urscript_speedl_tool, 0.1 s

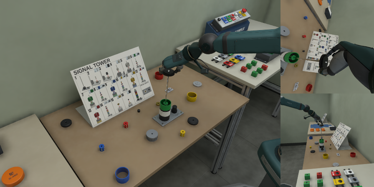R 131 532 863, -5 82 57, -100 0 -9, 33, tips 15 14 125, 16 79 125, 7 45 62. Base. Camera 827, 0 61 80, 100 -1 0

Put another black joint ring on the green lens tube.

speedl(in_tool([0.100, -0.002, 0.148, 0.00, 0.00, 0.00]), a=5)
rq_move(207)
set_thumb([0.000, 0.000, 0.000])
set_index([0.000, 0.000, 0.000])
set_middle([0.000, 0.000, 0.000])
set_base([0.000, 0.000, 0.00])
